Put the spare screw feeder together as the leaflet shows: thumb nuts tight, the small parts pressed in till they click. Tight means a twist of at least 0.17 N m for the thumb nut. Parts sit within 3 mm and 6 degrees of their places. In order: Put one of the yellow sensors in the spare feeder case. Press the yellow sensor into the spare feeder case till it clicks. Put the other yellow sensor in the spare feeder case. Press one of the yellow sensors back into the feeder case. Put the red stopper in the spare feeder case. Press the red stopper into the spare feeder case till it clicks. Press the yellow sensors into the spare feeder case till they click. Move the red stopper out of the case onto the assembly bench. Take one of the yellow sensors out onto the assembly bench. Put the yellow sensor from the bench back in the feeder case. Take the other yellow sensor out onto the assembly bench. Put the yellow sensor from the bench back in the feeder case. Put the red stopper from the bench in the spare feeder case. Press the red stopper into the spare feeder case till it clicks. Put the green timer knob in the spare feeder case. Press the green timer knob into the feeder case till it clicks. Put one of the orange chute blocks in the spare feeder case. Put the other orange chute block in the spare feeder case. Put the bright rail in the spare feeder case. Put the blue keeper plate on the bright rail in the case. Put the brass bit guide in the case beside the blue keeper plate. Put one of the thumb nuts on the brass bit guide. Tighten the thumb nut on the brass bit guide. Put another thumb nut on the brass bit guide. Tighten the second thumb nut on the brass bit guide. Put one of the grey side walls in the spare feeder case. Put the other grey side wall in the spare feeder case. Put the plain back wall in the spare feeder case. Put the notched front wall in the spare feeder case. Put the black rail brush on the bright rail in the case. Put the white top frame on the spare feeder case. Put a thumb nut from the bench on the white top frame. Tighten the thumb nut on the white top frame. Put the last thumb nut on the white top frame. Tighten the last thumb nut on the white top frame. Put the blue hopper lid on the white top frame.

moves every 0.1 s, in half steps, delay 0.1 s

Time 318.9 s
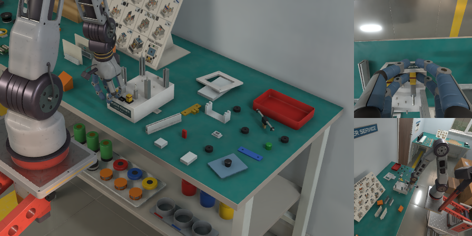C536 R452753629506599508425500566007t518488646i518511647m482515647r482484647e431603591

Rt500500501i500500501m500499500r500501500
Rt500500501i500501501m500498500r500501500
Rt500502499i500496499m500492497r500508497
Rt500508496i500489494m500485494r500515494
Rt500509496i500487494m500484493r500516493
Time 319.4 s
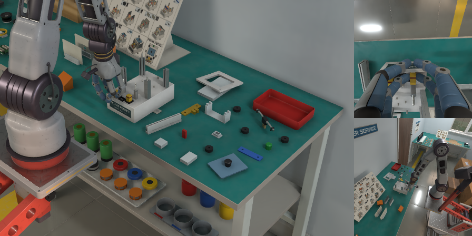C536 R452753629506599508425500566000t518491645i518507645m482512646r482486646e431603591

Ri500491495m500485493
Rt500506497
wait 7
R500492500
R500482500
R495470503497500503500
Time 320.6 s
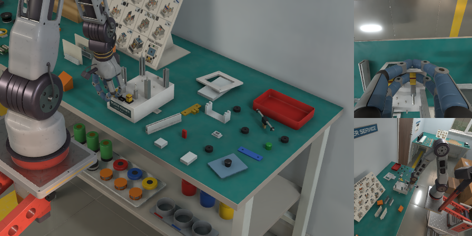C536 R452751629507599508425500566000t518493645i518505644m482512646r482487646e430602590

R486466509492500506500
R474472517485500514500
R462484522478498518500
R456492525474498523500
R456494525473498521500
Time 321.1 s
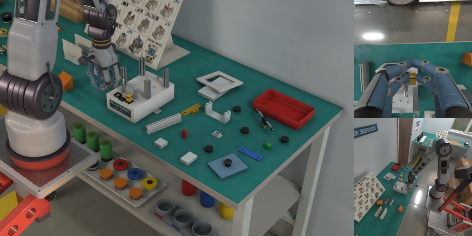C536 R445745632495600494424500565000t518493645i518505644m482512646r482487646e427602591

R460496526473500521500
R463500526473500521500
R470510522473500524500
R477520517473500524500
R483524517474500523500
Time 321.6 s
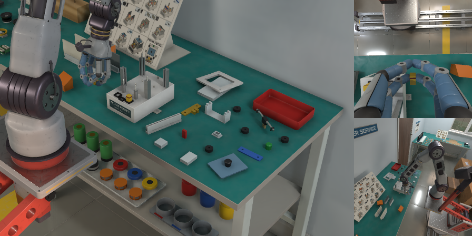C536 R436746637476593472424500565000t518493645i518505644m482512646r482487646e431610606

R485524516474500523500
R484526515474500523500
R484526515473500521500
R484526515473500521500
R485526514473500521500
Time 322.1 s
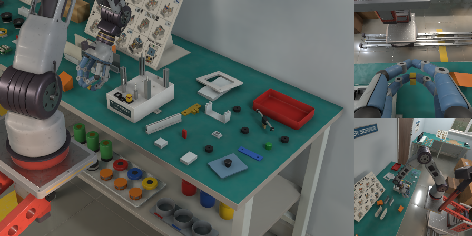C536 R431752641460578452424500565000t518493645i518505644m482512646r482487646e438624623

R491530510474500523500
R493530507474500523500
R500532506473500521500
R500530506473500521500
R502526504477500520500
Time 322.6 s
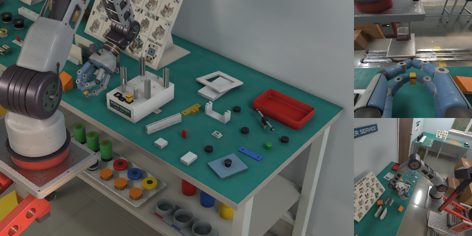C536 R430759642447556437424500564000t518493645i518505644m482512646r482487646e445642637

R497522503480500517500
R499516501484500512500
R500512500491500508500
R503504500496500504500
hold
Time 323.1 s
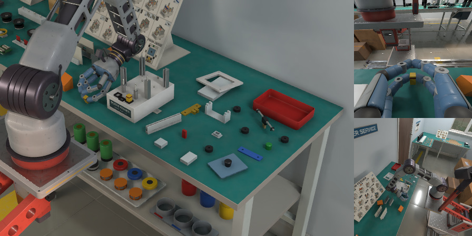C536 R430762643442543431424500564000t518493645i518505644m482512646r482487646e448653642

hold
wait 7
R499502501
Rt500505497i500492496
Rt500501499i500497498m500491496r500509496
Rt500493501i500508502m500501499r500500499
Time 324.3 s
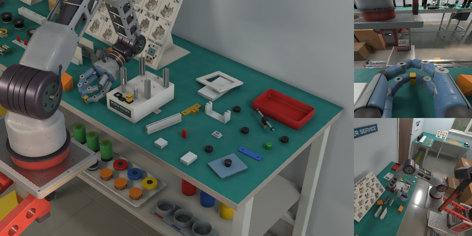C536 R430762643442543431423500564000t518493644i518505643m482512646r482487646e448653643

Rt500487502i500515503m500508501r500493501
Rt500488502i500515503m500509501r500492501
Rm500508501r500493501
Rm500504500r500497500
Rm500501500
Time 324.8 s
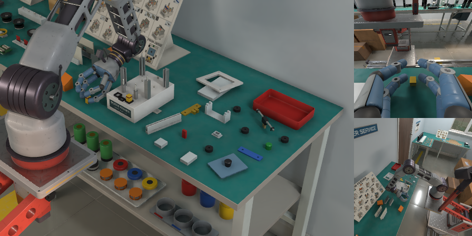C536 R430762643442543431423500564024t518480647i518520646m482521647r482479647e448653643

hold
hold
R499502499505500494500
R497502497512500489500
R496498496518500486500
R498498496520500483500
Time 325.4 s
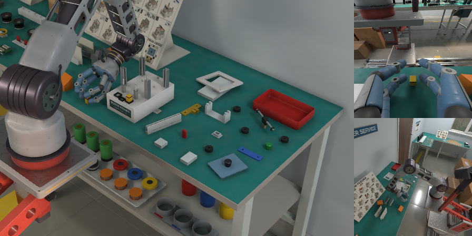C536 R429763643444549433424500564025t518479647i518520646m482521647r482479646e446649641

R498498496522500482500
R497500497524500482500
R496500496524500482500
R497498495526500480500
R497500495526500477500
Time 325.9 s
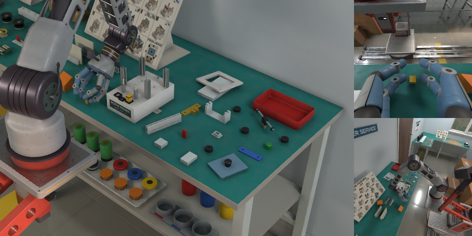C536 R429763642453569445424500565025t518479647i518520646m482521647r482479646e441636633

R497500495527500479500
R496502496527500479500
R497502495528500477500
R496502496528500477500
R497502495528500477500
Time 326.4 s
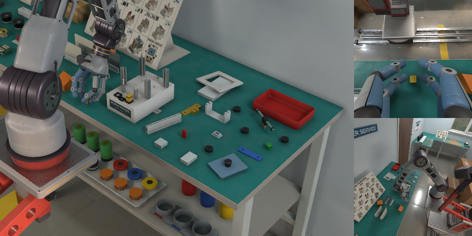C536 R428764641469587463424500565025t518479647i518520646m482521647r482479646e434623624

R496502496527500479500
R497502495524500479500
R498504496524500479500
R497504497523500480500
R497502497523500483500
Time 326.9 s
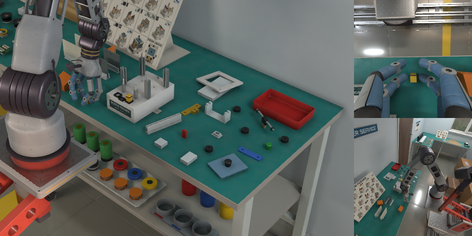C536 R428765641486598483424500565025t518479647i518520646m482521647r482479646e427616616

R497504497520500483500
R498502496519500485500
R499502499518500486500
hold
R500502500
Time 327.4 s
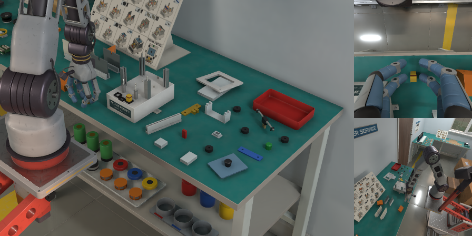C536 R428766641499600500424499564025t518479647i518520646m482521647r482479646e423613613

hold
hold
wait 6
R499500501501502499500
R500502503t500504499i500494499m500494499r500505499
Rt500501500i500499500m500499500r500501500
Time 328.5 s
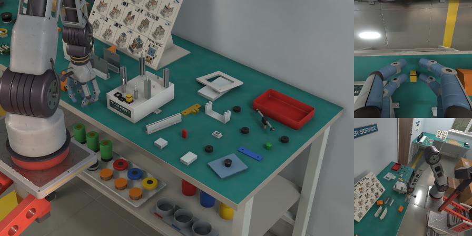C536 R428766641500600501424500565024t518480646i518520646m482520647r482480646e423613614

R500502500499500499500t500503500i500497500m500497500r500503500
Rt500503499i500495499m500495499r500505499
Rt500501500i500499500m500499500r500500501
Rt500501500i500499500m500498500r500501500
Rt500505499i500494498m500494498r500506498
Rt500502500i500498500m500498500r500502500
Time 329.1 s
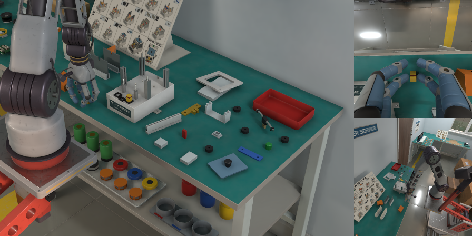C536 R428766641501600500424500565017t518483646i518516646m482516646r482483646e422613614

Rt500503501i500497501m500497501r500503501
Rt500502501i500498501m500502501r500497501
Rt500504500
Rt500502499i500498499m500496499r500504499
Rt500505497i500492496m500488496r500512496
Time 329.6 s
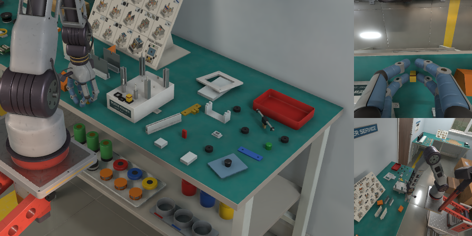C536 R428766641501600500424500565006t518489646i518511646m482515647r482484647e422613614

Rt500509496i500486494m500483493r500518493
Ri500487494m500483493r500517493
Ri500491496
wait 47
R501490501t500508496i500489494m500481491r500520491
R503480500t500514492i500480488m500472484r500529484
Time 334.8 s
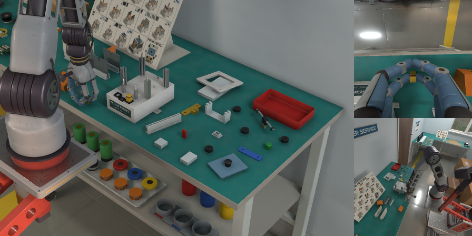C536 R428766641501600500424500565000t518493644i518505643m482512646r482487646e422613613

R506462500t500515491i500478487m500470483r500530483
R508450497t500515492r500530483
R515434495t500516491i500477486m500469482r500531482
R522428490m500468481r500532481
R530428487500498500500
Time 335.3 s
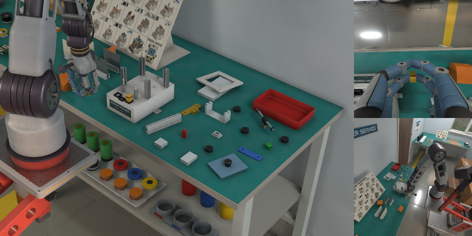C536 R430755640501600500424500565000t518494644i518504643m482512646r482488646e421605599

R537436482r500532482
R553460480
R567482476
R575500473
R573504472m500468482
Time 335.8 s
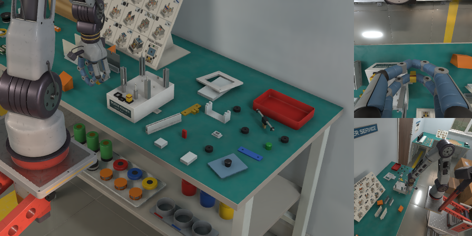C536 R443744635500600500424500564000t518494644i518504643m482512646r482488646e425601588

R562514478500500497500
R547522483
R525526490
R511524496m500469482r500531482
R501514501
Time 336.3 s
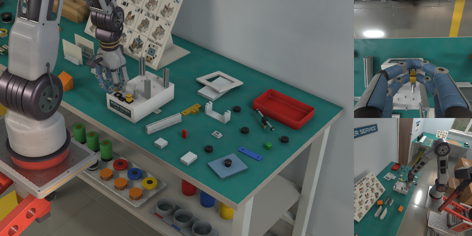C536 R455748630501600500424500565000t518494644i518504643m482511646r482488646e431603591

hold
hold
R500500500
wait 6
R500504500501498499500
R501506501501496496500
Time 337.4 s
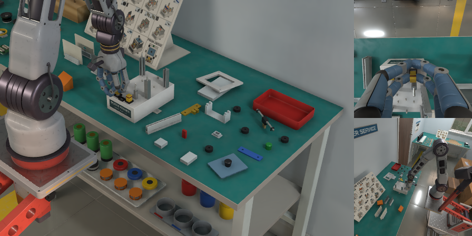C536 R455749631501600500424501564000t518494644i518504643m482512646r482488646e432603592

hold
hold
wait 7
R500502500
R500506500
R499508501
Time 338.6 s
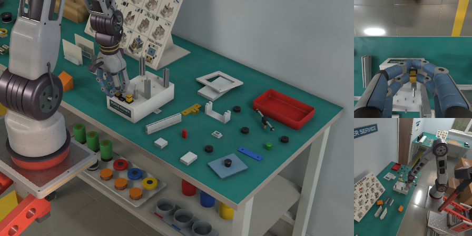C536 R455750631503600501422502563000t518494644i518504643m482512646r482488646e432604592

hold
hold
hold
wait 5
R500502497
R500506497
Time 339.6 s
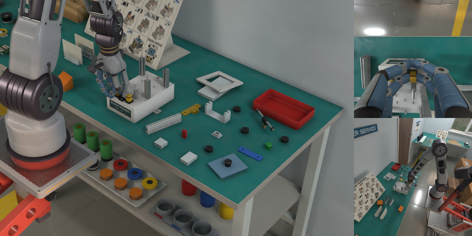C536 R455751631503600501423502563000t518494644i518504643m482512646r482488646e432604593

R500508500
R500510500
R500510500
R499512499m500469482r500532482
R499514499m500468482
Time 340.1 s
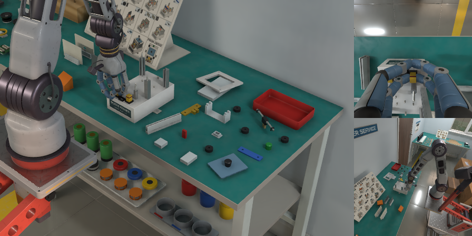C536 R455752631504600501423502563000t518494644i518504643m482511645r482488645e433604594

R499516499t500517490i500476485
Rm500468481r500533481
R500516497
Rt500518490i500475484m500467481r500534481
Rt500518489i500474483m500466480r500534480
Rt500519488i500473482m500465479r500535479
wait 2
Rt500520488i500472481m500464478r500536478
R499512499r500537478
R499506499
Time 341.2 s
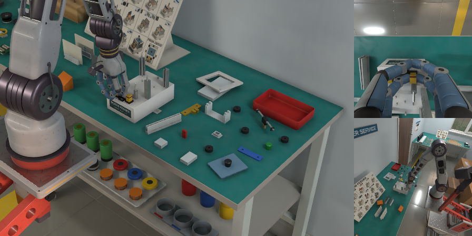C536 R455752631504600502422502563000t518494644i518503643m482511645r482488645e433605594

R499504499
R499504499
Rr500536478
hold
Ri500473482
Rm500465478
Rt500519488
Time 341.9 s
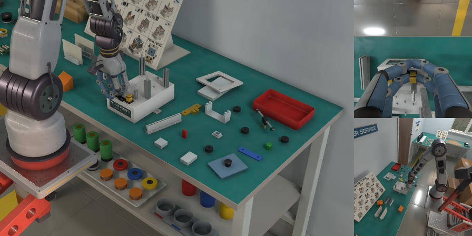C536 R455752631504600501423502563000t518494644i518503643m482511645r482488645e433604594

Rt500519489m500465479
hold
hold
hold
Rr500536479
Rr500535479
hold
Ri500474483
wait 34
R500504500
Rt500518489m500466480r500534480
Rt500512494i500483490m500474487r500526487
Rt500499500i500500499m500492497r500509497
Rt500490502i500513503m500505501r500496501
Rt500489503i500514504m500507502r500494502
Rm500507501r500494501
Rm500504501
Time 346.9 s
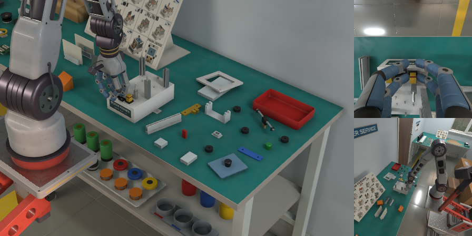C536 R455753631503600501422502563017t518483647i518516646m482517647r482484646e433605594

Rt500499500m500501500
Rr500497501
Rm500499500
hold
Rr500497502
R500498500r500496502
R500494500
R500490500r500496501
R500484500
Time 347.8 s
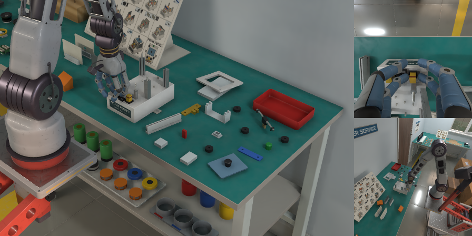C536 R455752631503600501422502563020t518482647i518518647m482518647r482481647e432604593

R503480500r500501499
R503476500r500502499
R501478501r500502499
hold
Rr500501500
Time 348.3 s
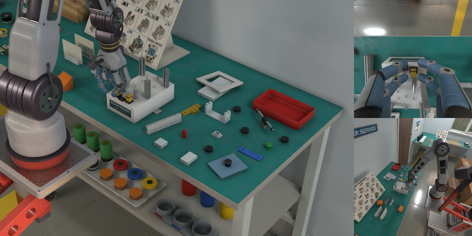C536 R455747631503600501422502563020t518482647i518518647m482518647r482481647e430602589

hold
hold
R502492494
R506486487m500501500
R517478475499500501500
R531478466497502503500t500498500i500502500r500499500
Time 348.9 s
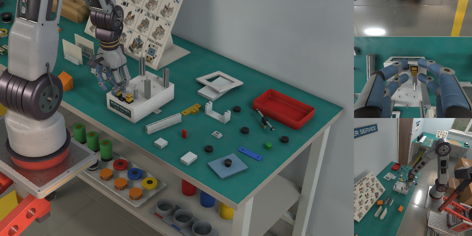C536 R456745629503600501422502563020t518482647i518518647m482518647r482482647e429601586

R552482453496502504500m500501500
R569492446495502506500m500501500r500498500
R579498444493504507500t500499500i500501500m500502500r500498500
R579500444495504506500t500499500i500501500r500498500
R579506444495502506500t500499500i500501500
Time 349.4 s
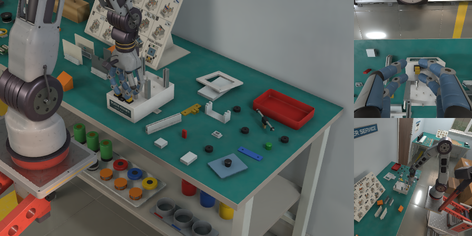C536 R471742617498600497424500565024t518480647i518520647m482520647r482480647e437601580

R580510448493502505500i500501500
R581520457493502505500
R583524464495500503500
R584530465495500503500
R584530465493500502500
